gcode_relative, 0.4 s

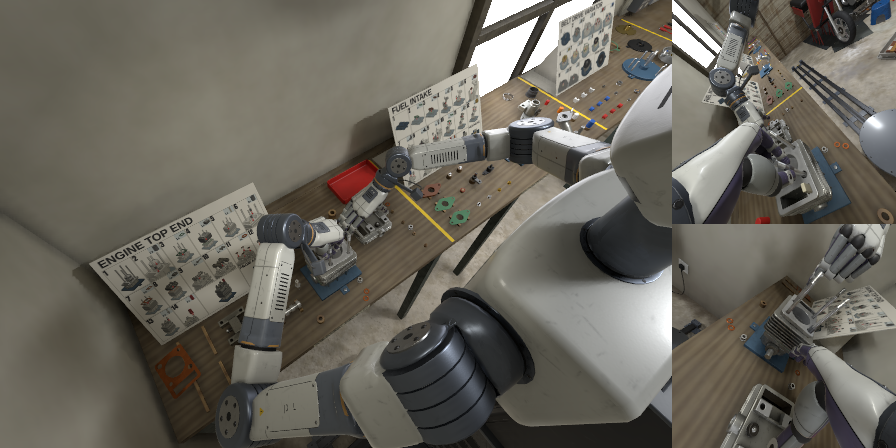R 485 -48 92, 0 0 -100, -2 100 0, 96, tips 14 -28 114, 21 121 115, 4 122 115, -13 123 112, -28 118 91. L 419 133 199, 0 0 -100, -4 100 0, 0, tips 16 -36 125, 16 -58 126, 7 -44 68, -10 -41 60, -21 -40 55. Base. Camera 88 344 950, 44 -31 -84, -58 -82 0

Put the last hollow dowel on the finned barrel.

T2 G91 G1 X0.0 Y0.0 Z0.0 A0.0 B0.0 C0.0 S3.4
T2 M100 (thumb) 0.1 9.5 2.7
T2 M100 (index) -1.6 -9.8 2.4
